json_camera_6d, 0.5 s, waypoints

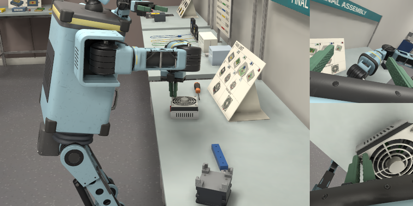R 88 -42 1845, 2 92 39, 92 13 -36, 8. L 11 -437 1803, 75 30 -59, -65 18 -74, 110. Base. Camera 756, -2 -92 -39
{"right": {"position": [0.088, -0.042, 1.845], "rotation": [0.385, -0.363, 0.849, 0.923, 0.130, -0.363], "gripper": 0.008}, "left": {"position": [0.011, -0.437, 1.803], "rotation": [0.118, -0.936, -0.332, -0.651, 0.180, -0.738], "gripper": 0.110}, "base": [0.000, 0.000, 0.000]}

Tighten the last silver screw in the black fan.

{"right": {"position": [0.088, -0.042, 1.845], "rotation": [0.991, -0.074, 0.108, 0.128, 0.379, -0.916], "gripper": 0.000}, "left": {"position": [0.011, -0.437, 1.803], "rotation": [0.118, -0.936, -0.332, -0.651, 0.179, -0.738], "gripper": 0.110}, "base": [0.000, 0.000, 0.000]}
